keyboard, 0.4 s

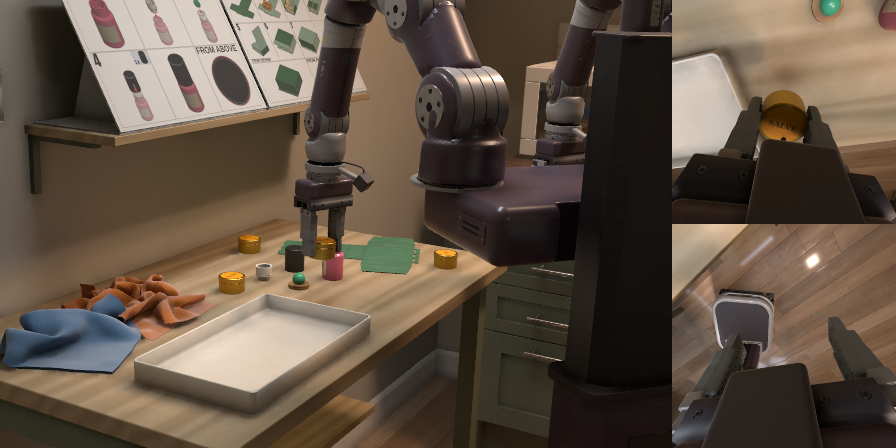R 446 393 1782, 0 100 0, 81 0 59, 94. L -11 447 1586, -1 100 0, 77 1 63, 48. Base. Camera 560, 1 25 97, 100 -3 0

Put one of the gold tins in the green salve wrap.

L> d76 f2 w56 e5 x18
